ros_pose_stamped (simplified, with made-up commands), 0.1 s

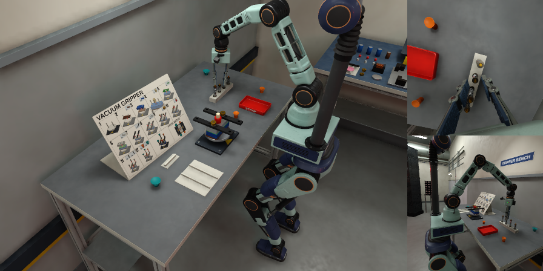R 524 -103 947, 0 0 -100, 87 50 0, 36. Base. Camera -215 1213 1857, 41 -64 -65, -84 -54 0
pose: {position: {x: 0.5237, y: -0.1029, z: 0.9467}, orientation: {x: -0.500, y: -0.866, z: -0.002, w: 0.002}}
gripper: {position: 0.0363}
base: {forward: 0.0000, left: 0.0000, turn_left: 0.000}

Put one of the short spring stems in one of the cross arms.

pose: {position: {x: 0.5237, y: -0.1029, z: 0.9247}, orientation: {x: -0.499, y: -0.866, z: -0.002, w: 0.001}}
base: {forward: 0.0000, left: 0.0002, turn_left: 0.000}
